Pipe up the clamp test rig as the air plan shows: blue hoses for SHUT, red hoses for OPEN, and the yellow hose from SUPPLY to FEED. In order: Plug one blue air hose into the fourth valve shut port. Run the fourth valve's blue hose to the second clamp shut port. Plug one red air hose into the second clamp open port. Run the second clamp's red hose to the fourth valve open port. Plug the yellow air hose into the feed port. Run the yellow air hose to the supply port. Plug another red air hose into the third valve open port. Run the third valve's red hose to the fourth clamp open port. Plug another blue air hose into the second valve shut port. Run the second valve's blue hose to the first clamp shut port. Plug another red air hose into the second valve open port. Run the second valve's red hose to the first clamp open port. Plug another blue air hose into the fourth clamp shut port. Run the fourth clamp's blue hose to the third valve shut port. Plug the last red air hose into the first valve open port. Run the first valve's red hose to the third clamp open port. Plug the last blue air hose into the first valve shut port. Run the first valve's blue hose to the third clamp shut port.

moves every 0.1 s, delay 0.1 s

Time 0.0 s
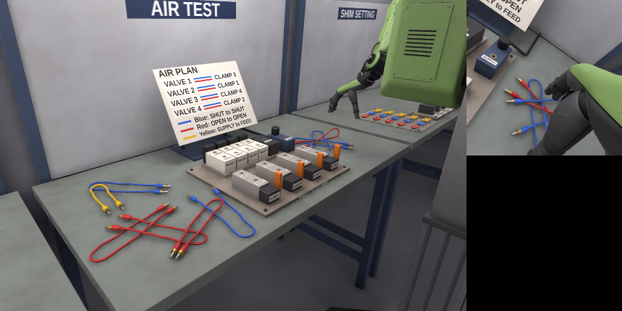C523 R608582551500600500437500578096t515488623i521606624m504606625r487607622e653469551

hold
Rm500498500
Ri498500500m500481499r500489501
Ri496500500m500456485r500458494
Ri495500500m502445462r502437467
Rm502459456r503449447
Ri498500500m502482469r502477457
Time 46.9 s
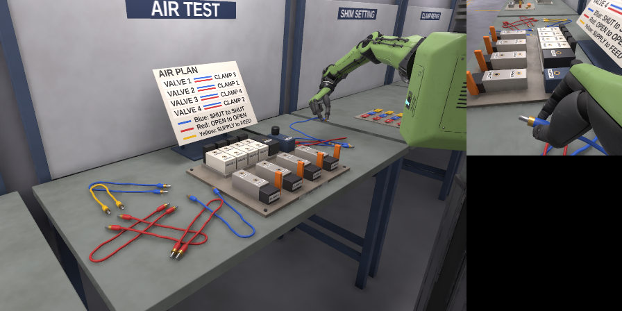C523 R598594579519585450406500465002t515534624i516556626m507545563r490543556e631521555

R500478498e500478500
R500478499e500478500
R500478499e500478500
R500482499e501479500
R501489499
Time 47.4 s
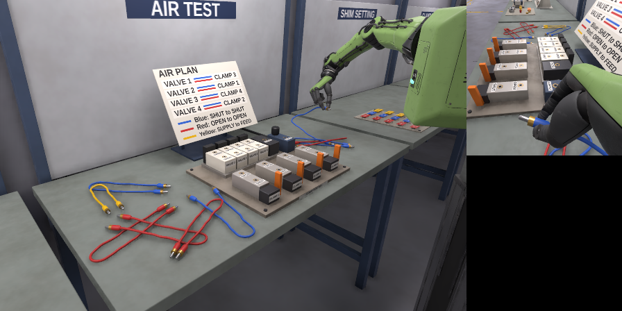C523 R598582579519585451406501466002t515534624i516556626m507545563r490543556e631509555

R501495499
Rt504522492m500500499
hold
R499499500
hold
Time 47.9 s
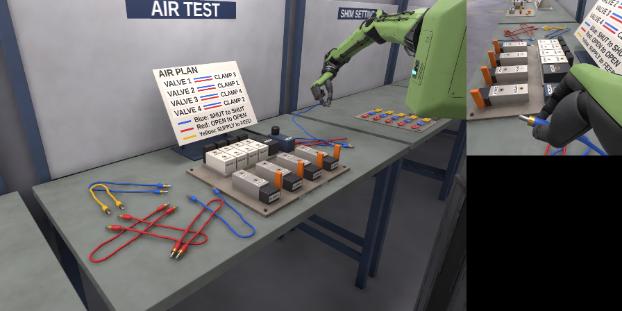C523 R598579578519585451406501466002t515534624i516557626m507545563r490543556e632505555

hold
hold
hold
hold
hold
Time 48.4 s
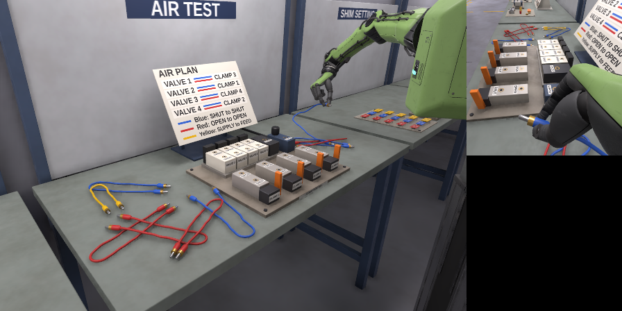C523 R598579578519585451406501466002t515534624i516557626m507545563r490543556e632505555

hold
hold
hold
hold
hold
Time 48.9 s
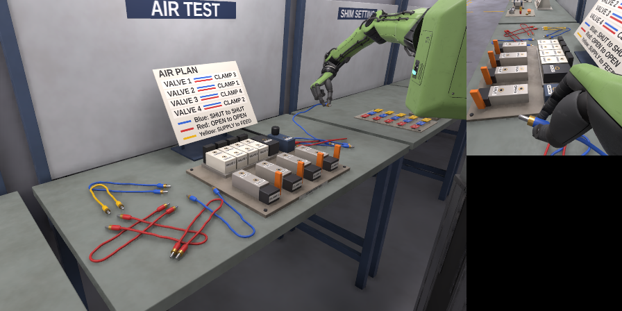C523 R598579578519585451406501466002t515534624i516557626m507545563r490543556e632505555

hold
hold
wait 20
B501500500
B509500500
B523500500
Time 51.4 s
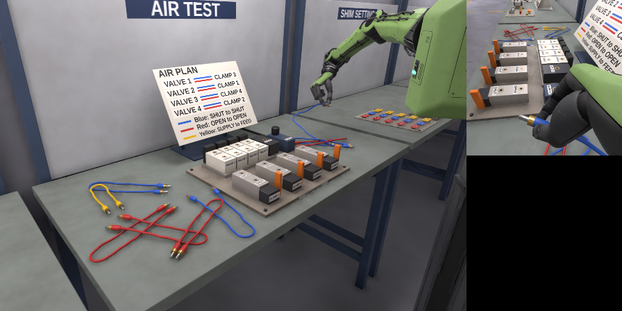C523 R597579578518585451406501466002t516534624i516557626m507545563r490543556e631505555

B538500499
B549500499
R495501501500500499500 B553500499
B551500499
B542500499
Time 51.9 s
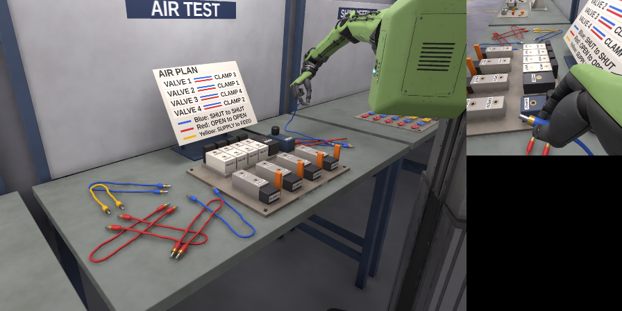C523 R574579584519585451406501466002t516534624i516557626m507545563r490543556e611505560

B528500499
B512500499
hold
hold
hold
